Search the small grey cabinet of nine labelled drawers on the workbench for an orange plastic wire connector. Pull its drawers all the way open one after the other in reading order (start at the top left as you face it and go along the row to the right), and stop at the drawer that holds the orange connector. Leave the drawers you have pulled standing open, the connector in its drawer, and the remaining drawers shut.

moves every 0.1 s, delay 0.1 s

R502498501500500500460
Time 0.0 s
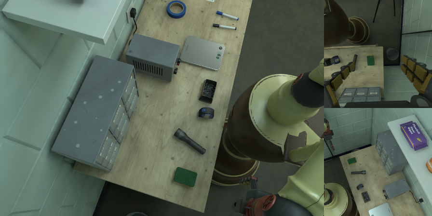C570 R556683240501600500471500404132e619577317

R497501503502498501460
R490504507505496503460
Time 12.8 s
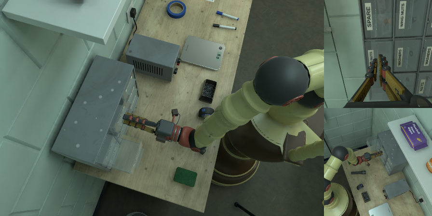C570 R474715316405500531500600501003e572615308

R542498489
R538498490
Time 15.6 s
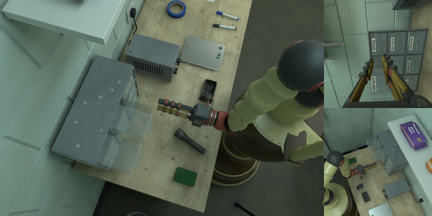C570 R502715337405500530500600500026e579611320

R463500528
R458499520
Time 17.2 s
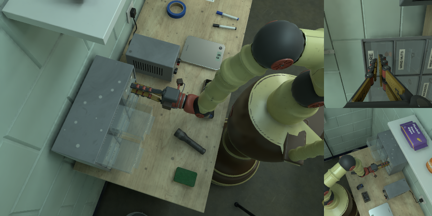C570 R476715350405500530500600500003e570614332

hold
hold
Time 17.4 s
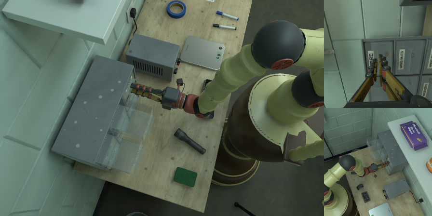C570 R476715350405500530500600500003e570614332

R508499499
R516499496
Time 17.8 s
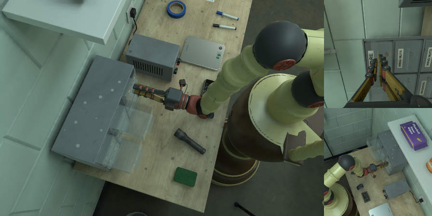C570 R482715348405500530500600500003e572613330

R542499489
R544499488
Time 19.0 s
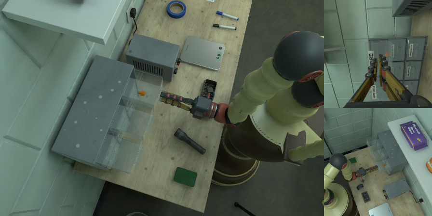C570 R506715340405500531500600500003e580611322

hold
hold
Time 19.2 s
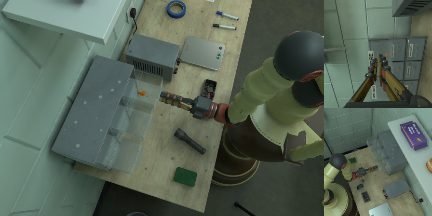C570 R506715340405500531500600500003e580611322

R501498501
hold
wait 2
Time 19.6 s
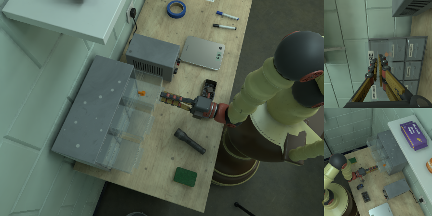C570 R506715340405500531500600500003e580611322

R501498501500500500514
R501498500500500500511
hold
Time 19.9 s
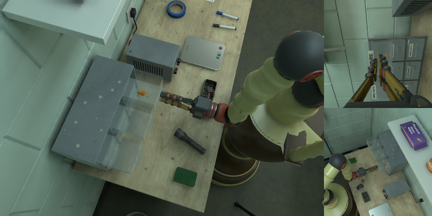C570 R506715340405500531500600500003e580611322

hold
R502499501
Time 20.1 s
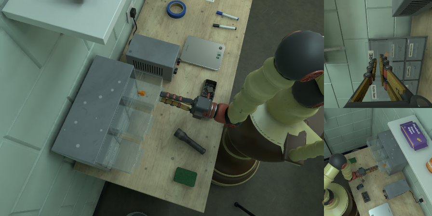C570 R506715340405500531500600501017e580611322

hold
R504498501500500500509
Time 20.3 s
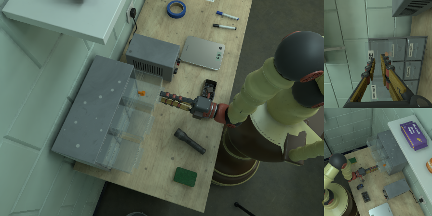C570 R506715340405500531500600501017e580611322

R512498498
R522498494500500501540
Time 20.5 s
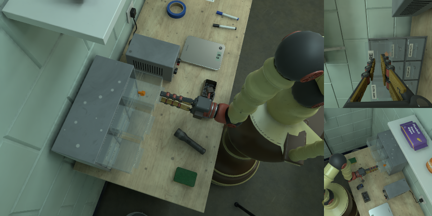C570 R508715340405500531500600501017e581611322

R529499492500500501540
R530499492500500500540
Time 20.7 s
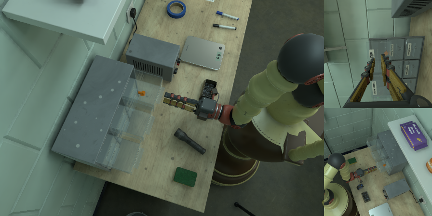C570 R514715338405500531500600501024e583611319

R526498493500500500540
R521499495500500500534
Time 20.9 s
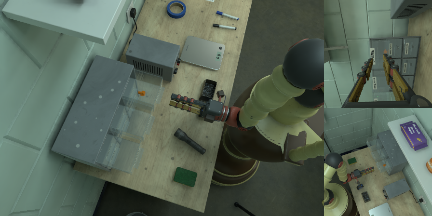C570 R520715336405500531500600501041e585611316

R514499497
R509499498
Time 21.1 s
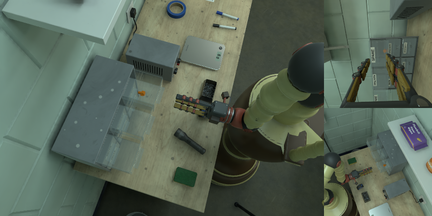C570 R523715335405500530500600501059e586611314

hold
hold
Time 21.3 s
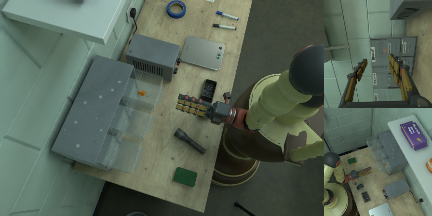C570 R523715335405500530500600501066e587611314

hold
hold
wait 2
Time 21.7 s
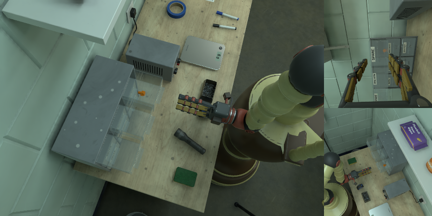C570 R524715335405500531500600501066e587611314

hold
R502499501
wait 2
R501499500
hold
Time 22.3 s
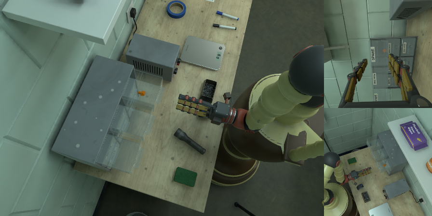C570 R523716335405500531500600501066e587611314

hold
hold
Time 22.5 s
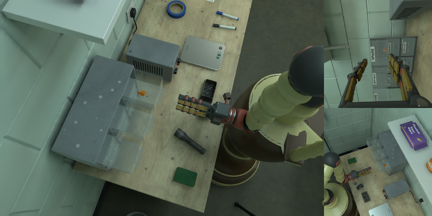C570 R523716335405500531500600501066e587611313

hold
hold
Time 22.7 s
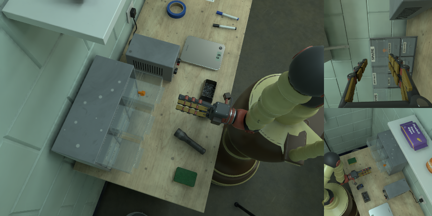C570 R523716335405500531500600501066e587611313

hold
hold
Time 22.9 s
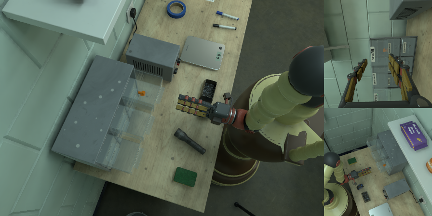C570 R523716335405500531500600501066e587611313

hold
hold
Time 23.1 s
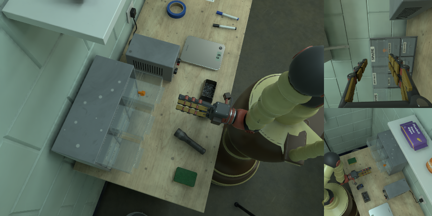C570 R523716335405500531500600501066e587611313

done
